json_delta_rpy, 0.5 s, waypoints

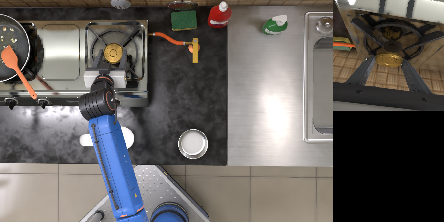R 710 622 1010, 48 46 -75, -70 71 -1, 73. Camera 743 313 2260, -3 3 -100, 71 -70 -4

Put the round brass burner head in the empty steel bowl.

{"arm": {"position": {"x": -11.0, "y": -187.7, "z": 7.3}, "rotation": {"roll": -19.3, "pitch": -1.7, "yaw": 20.1}, "grip": 0.51}}
